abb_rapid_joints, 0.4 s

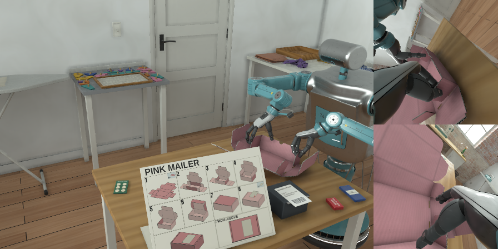R joints 104 20 -84 100 54 -99 94, 589 -65 80, -4 2 -100, 95 -31 -4, 96, tips 15 -12 123, 21 104 125, 4 106 125. L joints 87 50 -70 127 63 -63 -6, 514 111 65, 38 10 -92, -24 97 0, 0, tips 14 -42 124, 18 -54 125, 4 -53 124. Torso joints 148. Base. Camera 1643 997 801, -47 -78 -41, -86 51 1
T_ROB_R: MoveAbsJ [103.9,20.3,-84.0,100.4,53.5,-98.8,93.6], vmax, fine, tool0;
T_ROB_R: g_MoveTo 96.0;
T_ROB_R: Set_thumb [15.2,-12.2,123.0];
T_ROB_R: Set_index [20.8,104.4,124.6];
T_ROB_R: Set_middle [4.4,106.4,125.1];
T_ROB_L: MoveAbsJ [87.1,49.9,-70.3,127.2,63.3,-62.9,-6.4], vmax, fine, tool0;
T_ROB_L: g_MoveTo 0.0;
T_ROB_L: Set_thumb [14.2,-41.6,123.9];
T_ROB_L: Set_index [17.5,-53.6,125.2];
T_ROB_L: Set_middle [4.3,-53.4,124.4];
Set_torso [148.3];
Set_base [0.0,0.0,0.0];

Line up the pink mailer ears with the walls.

T_ROB_R: MoveAbsJ [105.4,17.4,-82.8,90.9,53.9,-96.2,87.4], vmax, fine, tool0;
T_ROB_R: Set_thumb [15.4,-12.8,123.1];
T_ROB_R: Set_index [20.8,105.7,124.5];
T_ROB_R: Set_middle [4.5,106.7,125.0];
T_ROB_L: MoveAbsJ [87.1,49.1,-69.8,122.3,70.2,-62.0,-9.9], vmax, fine, tool0;
T_ROB_L: Set_thumb [18.4,-67.2,111.5];
T_ROB_L: Set_index [19.8,-35.0,116.8];
T_ROB_L: Set_middle [5.1,-46.0,120.9];
Set_base [-0.1,0.0,0.0];
